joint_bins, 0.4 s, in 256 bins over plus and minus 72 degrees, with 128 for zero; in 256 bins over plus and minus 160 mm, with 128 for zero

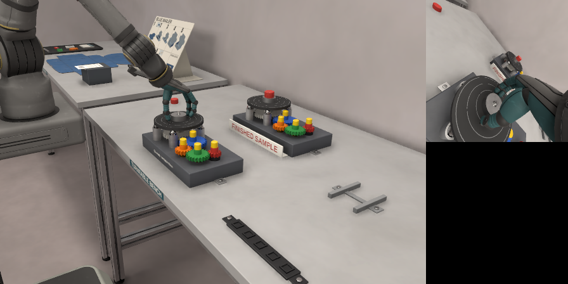R joints 76 20 38 126 54 16 -96, 411 -195 108, 1 -3 -100, 100 5 1, 54, tips 13 6 104, 18 72 105, 4 72 106. Torso joints 576. Base. Camera -36 -1094 457, 48 78 -40, 85 -53 0

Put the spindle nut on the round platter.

125 122 126 128 125 132 135 167 128 128 128 128 128 128 128 128 128 128 128 128 128
